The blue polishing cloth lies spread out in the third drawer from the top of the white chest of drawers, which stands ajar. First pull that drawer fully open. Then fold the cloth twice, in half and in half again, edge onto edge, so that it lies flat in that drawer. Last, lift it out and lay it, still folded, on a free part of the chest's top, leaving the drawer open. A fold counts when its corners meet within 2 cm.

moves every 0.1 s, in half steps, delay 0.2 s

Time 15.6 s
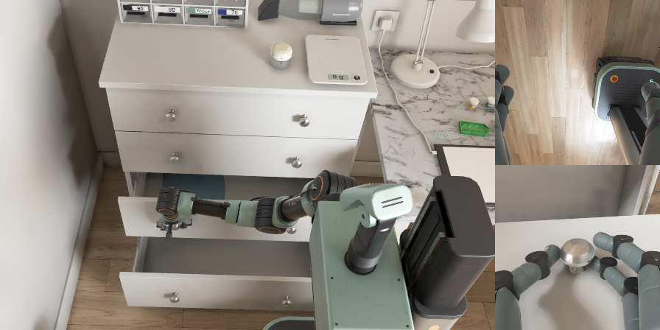C550 R459897503501597526400500502024t500476645i512522647m488512647e538841477 L483789301500600500502500600126t500575645i512426647m488426647e558707286

Rt500520492i500484494m500483492
Ri500484495
Rt500521491i500483494m500482492
Rt500520492i500484495m500483493
hold
R501496496
R501496479
R500496456498500499500t500521492i500483495m500481492
R499496422494500500500t500524490i500481493m500479490
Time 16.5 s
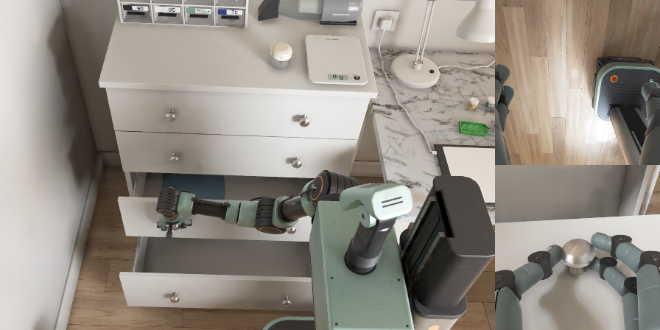C550 R459897503500597526400500502022t500477645i512521646m488512647e538841477 L483789301500600500502500600126t500575645i512426647m488426647e558707286

R499496403494500500500t500527488i500479492m500477489
R498496394494500500500t500528487i500478491m500476488
R499496392494500500500
R500494394492500499500
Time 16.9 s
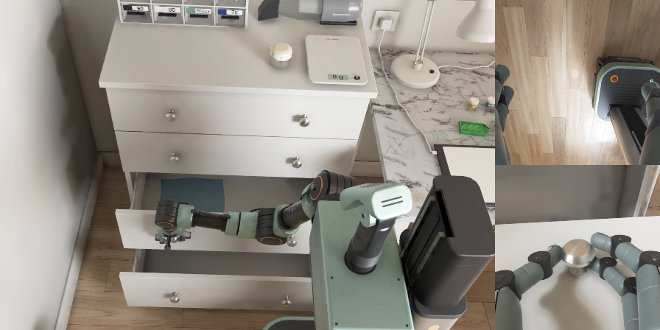C550 R459897488500597523400500502022t500477645i512521646m488511647e538844470 L483789301500600500502500600126t500575645i512426647m488426647e558707286

R499494396492500499500
R499494398494500500500
R499494403494500500500
R499494422
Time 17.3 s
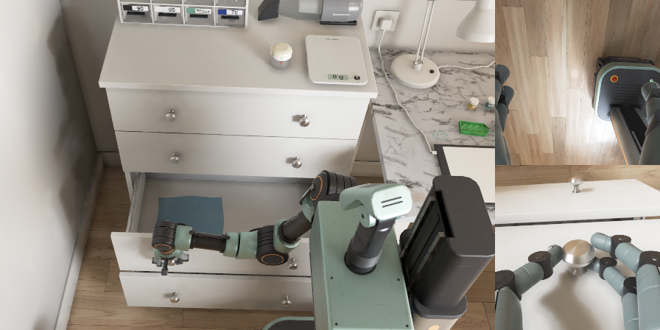C550 R459897463500598519400500501022t500478645i512521646m488511647e538846451 L483789301500600500502500600126t500575645i512426647m488426647e558707286

R500494443496500501500
R501494473
R501494490
hold
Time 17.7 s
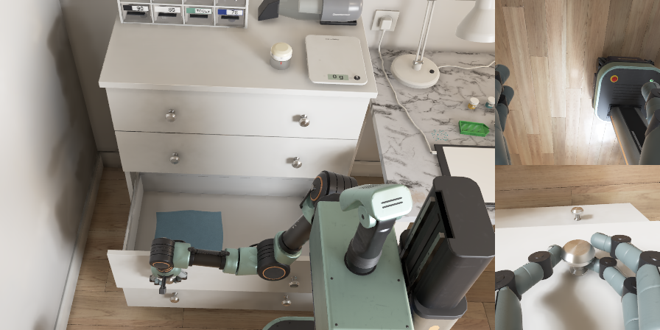C550 R458897452500599516400500501022t500478645i512521646m488511647e538846443 L483789301500600500502500600126t500575645i512426647m488426647e558707286

R501494498
hold
R500494494
R500494487
R501494484
R501494484
